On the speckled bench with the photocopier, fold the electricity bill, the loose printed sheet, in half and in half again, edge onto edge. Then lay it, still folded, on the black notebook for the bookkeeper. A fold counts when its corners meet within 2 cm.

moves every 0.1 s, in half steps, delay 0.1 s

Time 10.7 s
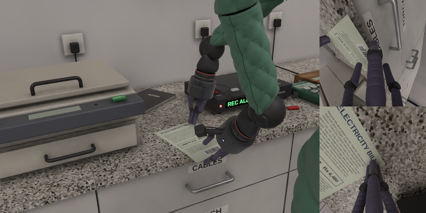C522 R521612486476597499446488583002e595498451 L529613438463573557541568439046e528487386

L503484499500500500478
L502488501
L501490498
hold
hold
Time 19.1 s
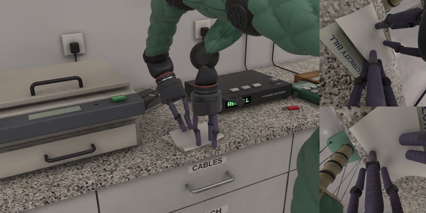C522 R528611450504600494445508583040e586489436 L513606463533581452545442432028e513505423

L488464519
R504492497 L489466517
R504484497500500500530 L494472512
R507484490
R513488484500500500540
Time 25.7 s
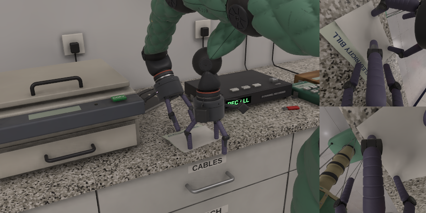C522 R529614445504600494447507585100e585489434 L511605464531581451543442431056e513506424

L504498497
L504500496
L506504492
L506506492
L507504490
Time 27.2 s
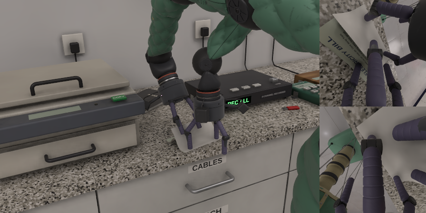C522 R529614445504600494447507584100e585489434 L514606459531581451543442431056e512502422

L504494497
hold
hold
hold
L503494499
L503490499
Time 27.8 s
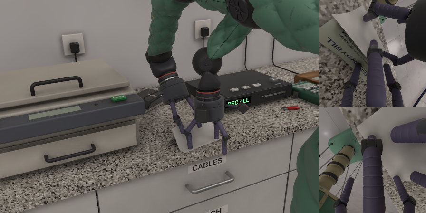C522 R529614445504600494447507584100e585489434 L514606459531581451543442431056e512501422

L503484499
L503480499499500502494
L502482501
L501486503500500500482
L498494504
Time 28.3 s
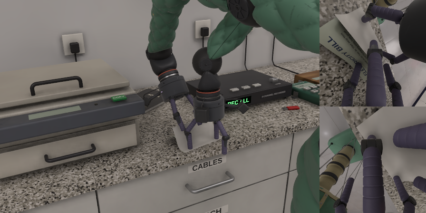C522 R529614445504600494447507584100e585489434 L514603459531581451543442431046e512500421

L498502504500500500483
L499508502
L502512501500500500490
L504514497
L504514497500500500494
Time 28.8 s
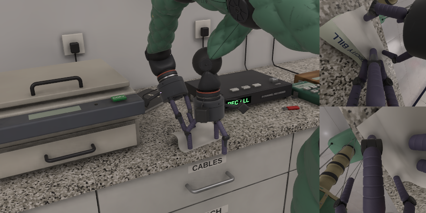C522 R529614445504600494447507584100e585489434 L514605460531581451543442431021e512502422

L504510496
L504506497
hold
L503500499
hold
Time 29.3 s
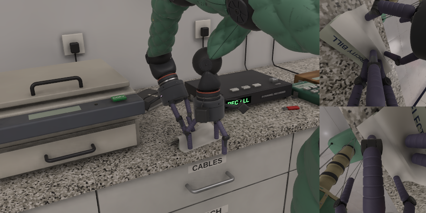C522 R529614445504600494447507585100e585489434 L514607460531581451543442431016e512503422

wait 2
L504494497502500501506
L504492496500500500516
L505488494
L506484492500500500524
L506482492
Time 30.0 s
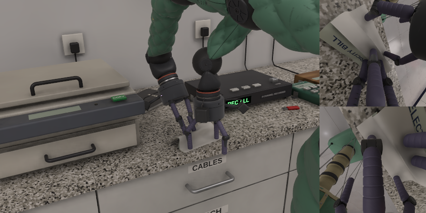C522 R529614445504600494447507585100e585489434 L514606459531581451543442431036e512502422

L506480492500500500505
L505480494
L503478499
L502480501
L501482503500500500504
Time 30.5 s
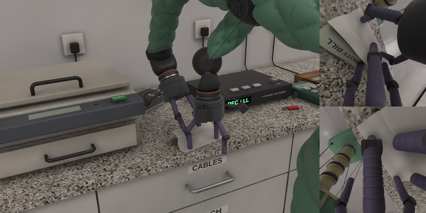C522 R529614445504600494447507584100e585489434 L515603458531581451543442431046e512499421

L501484503
L501486503
hold
hold
hold
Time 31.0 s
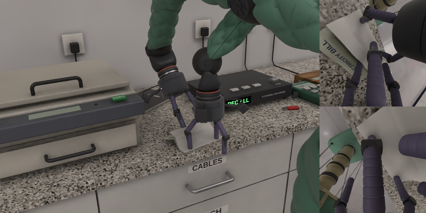C522 R529614445504600494447507584100e585489434 L514601459531581451543442431050e512498421

hold
L499498502
L497498505
L494500512
L492502516
L491506518
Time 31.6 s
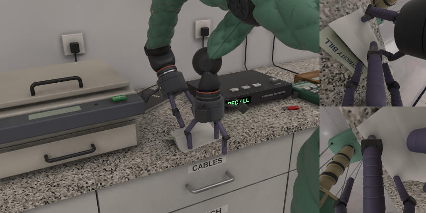C522 R529614445504600494447507585100e585489434 L513601461531581451543442431050e513500422

L493508514
L495514511
L496516507
L498514504
L502510501
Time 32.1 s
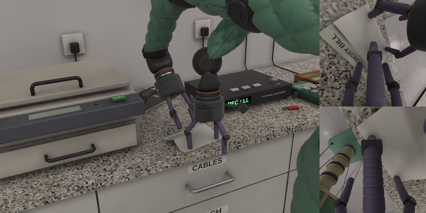C522 R529614445504600494447507584100e585489434 L512604463531581451543441431050e513505423

L502504501
hold
hold
hold
L500498500500500500494
L499500502500500500482
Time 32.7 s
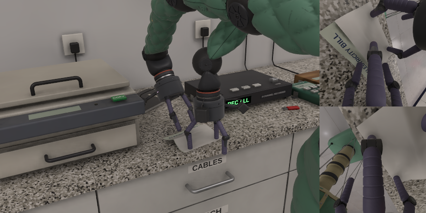C522 R529614445504600494447507584100e585489434 L511605464531581451543442431050e513506424

L496504507
L495508511499500502470
L493508514
L493510514502500501489
L493510514
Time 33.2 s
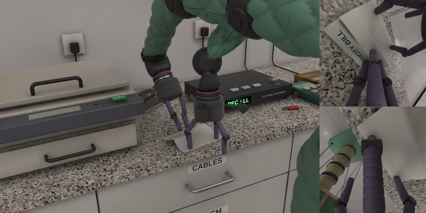C522 R529614445504600494447507585100e585489434 L510607466531581450543442431011e514511425

L493510514502500501488
L495510511
L495510509
L500510504
L502508501500500500500
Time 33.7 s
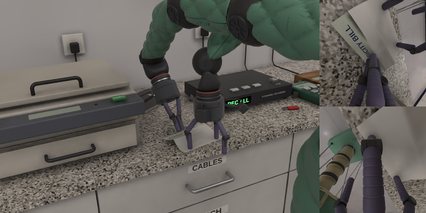C522 R529614445504600494447507585100e585489434 L508610469531582451543442431002e515516426

L504508496
L506504492
L508502488
L512502486
L512502486
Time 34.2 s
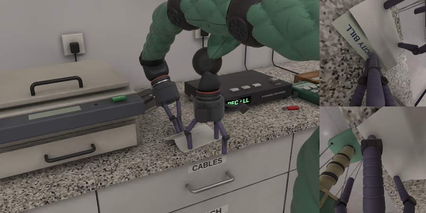C522 R529614445504600494447507584100e585489434 L509611468531582451543442431002e514515426

L511502488
hold
hold
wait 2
L506500492498500499510
L507496490500500500513
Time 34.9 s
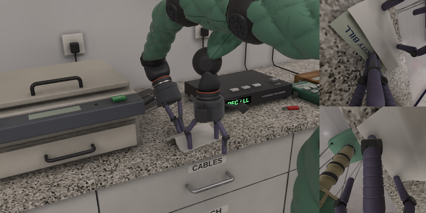C522 R529614445504600494447507584100e585489434 L509611467531582451543442431002e514514426

L510494489
L509492491500500500516
hold
L504490496500500500521
hold
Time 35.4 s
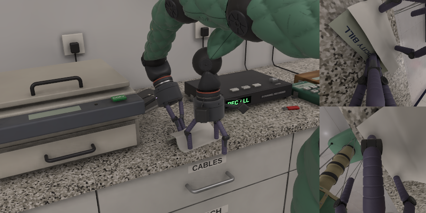C522 R529614445504600494447507585100e585489434 L510610466531581451543442431002e513512425

L504490497500500500525
hold
L502494501500500500504
L502492501
L500492500499500502505
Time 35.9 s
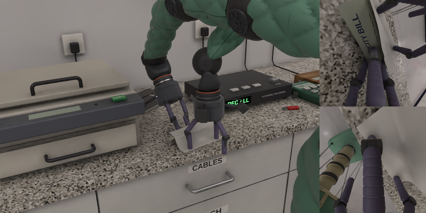C522 R529614445504600494447507585100e585489434 L510609465531581451543442431031e513511425

R504500497 L501492498
L500492500500500500505
hold
L502492501
hold
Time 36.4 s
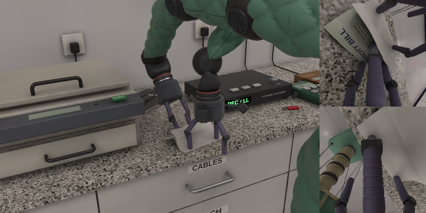C522 R529614445504600494447507585100e585489434 L510608466531581451543442431042e513511425

L502494501
L501494503
L499496502499500502503
hold
hold
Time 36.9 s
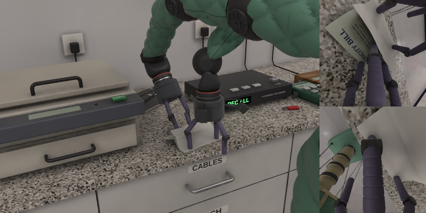C522 R529614445504600494447507585100e585489434 L510608466531581451543442431043e514511425

L503498499
hold
hold
hold
hold
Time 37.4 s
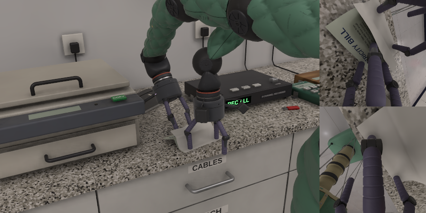C522 R529614445504600494447507585100e585489434 L510608466531581450543442431046e514511425

L503496499502500501490
L502496501
L503496499
L504496496
L505498494
L506498492
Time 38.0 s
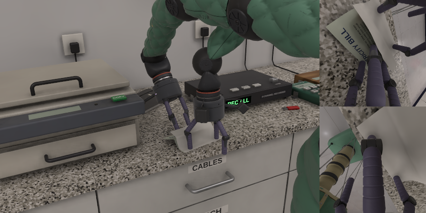C522 R529614445504600494447507585100e585489434 L510608466531582451543442431036e514510425

L505500494
L504502496
R504496497
R505490498500500500488 L504504497
R508476502
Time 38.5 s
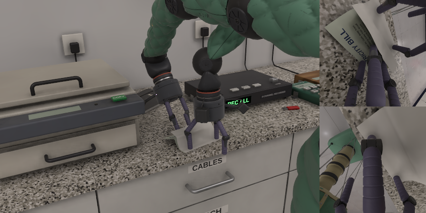C522 R529614445504600494447507585100e585489434 L510608466531582451543443431036e514510425

R512460508500500500463
R520448526501500503500 L504500496498500499500
R533446546501500507460 L504500496
R549454572501500512460
R562466590501500516460
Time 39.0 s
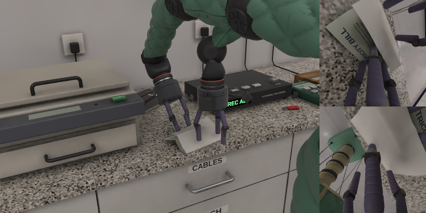C522 R533606451501600494447505584047e592482437 L510608466531581451543442431035e514511425

R564478604503502520473
R554486610504502522475
R523498610505502525500
R487510605506500528487
R457518586505500525500
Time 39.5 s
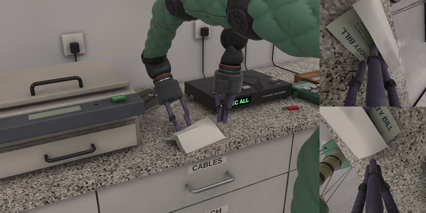C522 R541604473485599496447495585002e606481448 L510608466531581451543442431035e514511425

R438522561505500521500
R431522526
R432520502
R445518485
R461516485
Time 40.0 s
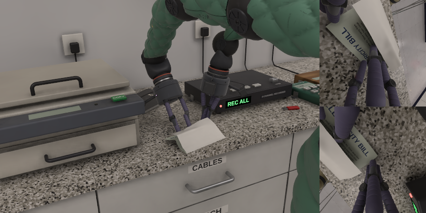C522 R528609480477597498448489585002e600490450 L510608466531581451543442431035e514511425

R479516489
R490516493
R497512496
R502508496
R502504496
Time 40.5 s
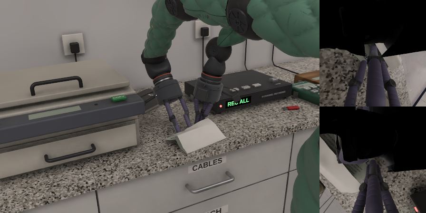C522 R525612479476597499448488585002e597493449 L510608466531581451543442431035e514511425

hold
hold
L504496496
L505492494
L507484490
L509476487
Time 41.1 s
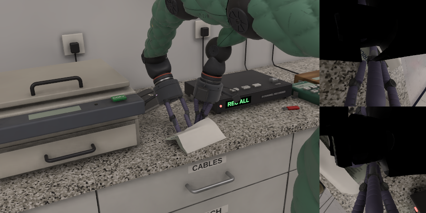C522 R525612479476597499448488585002e597493449 L511608465531581451543442431036e513510425

L511472483
L513470482
L515468479
L518468473
L521470468502500501500
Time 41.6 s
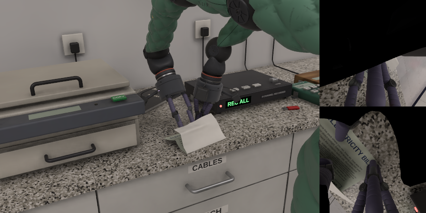C522 R525612479476597499448488585002e597493449 L513602462531581451543442431036e513501422

L523472463502500501504
L527476460504500502500
L529480456505500503508
L531488455505500503500
L530494455505500503500
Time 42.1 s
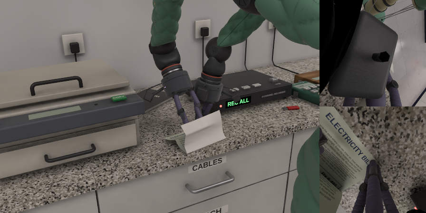C522 R525612479476597499448488585002e597493449 L518599453530583453544444429044e512490417

L526498462505500503500
L520500470
L513500482
hold
hold
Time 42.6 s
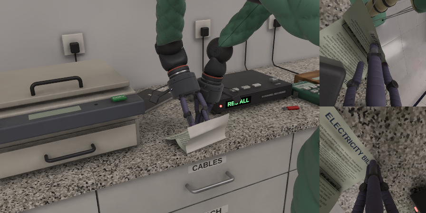C522 R525612478475597501448486584002e597492449 L521599449529584455545446429044e512485414

L505500494
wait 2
L506496492501504503503
L507494490501504503504
L512488486
L513484482502504501503
L517482480
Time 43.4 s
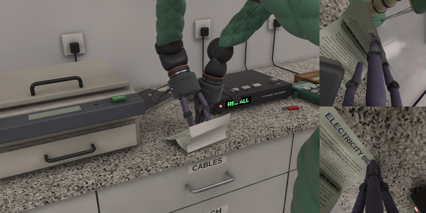C522 R525612478474597501448485584002e598492449 L521598448530584455546446430049e512484413

L518480478
L517480480
L517480480504506502503
L516482481
L512488486
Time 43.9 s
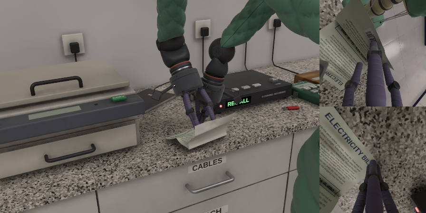C522 R525612478474597500448486584002e597492449 L523594445530584455546446430052e512479410

L507492490
hold
hold
hold
hold
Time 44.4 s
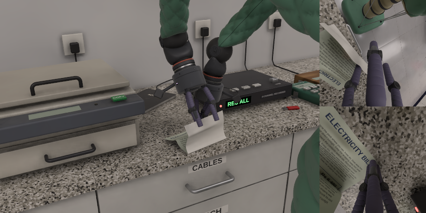C522 R525612478475597500448487584002e597493449 L524593443529585456545447428052e513477410

hold
L503500499501502503497
L503502499503502504500
L503504499508502506492
L504508497514502512500
L504510497521502515486
L503512499525502517500
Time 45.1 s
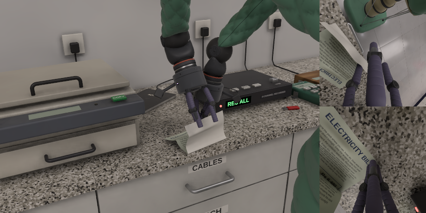C522 R525612478475597500448487584002e597493449 L524594443526588460547453426042e513474408

L502514501527502518492
L501514503527502518500
L499510506525500517491
L496508507525500517500
L496506507524500514496
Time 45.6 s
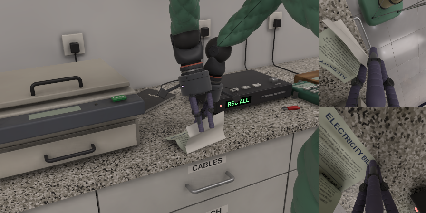C522 R525612478476597499448488585002e597493449 L524597444515596477551472419021e515469403

L496506507521500513500
L499504506515500510500
hold
hold
hold
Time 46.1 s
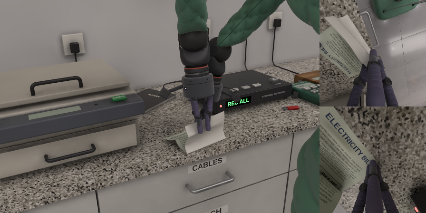C522 R525612478476597499448488585002e597493449 L523598445508599488552486416018e515467401

hold
L503498499500500500491
L503500499500498500500
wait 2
L503498499500500500497
L504496497502500501500
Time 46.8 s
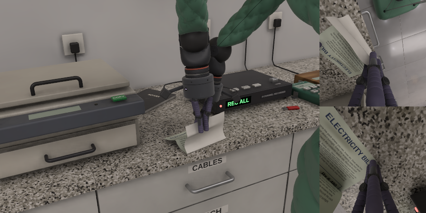C522 R525612478476597499448488585002e597493449 L523599445508599488553486417007e515467401

L505498494506500505500
L508498488512500508500
L514500478521500515500
L518500473530500520500
L523502467536500523500
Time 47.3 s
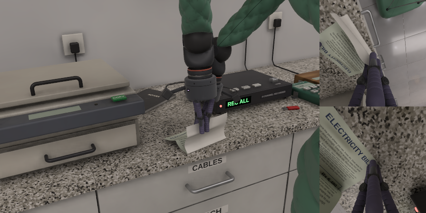C522 R525612479476597499448488585002e597493449 L524599443502600495554495416006e517464397

L524502470536500523500e532494445
L523506471535500520500
L522510475533500519500
L519516476532500521500e545532433
L519520476536500523500e549544430
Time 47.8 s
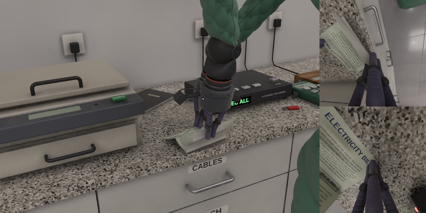C522 R525612478476597499448488585002e597493449 L528601438487597520552523418006e524465385

L519524476537500523500
L518526478539500524500
L514528480539500524500e542568447
L513530484537500523500e527566473
L513530487536502523500e513566497
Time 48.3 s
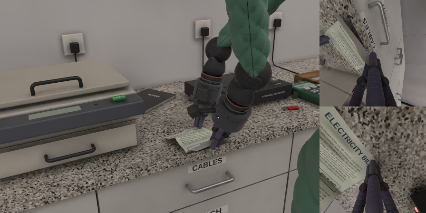C522 R525612478476597499448488585002e597493449 L530606433472586543546551428006e533476372

L512524490531502518500e499554511
L511516492524502514500e497546514
L507508495e495530515
hold
hold
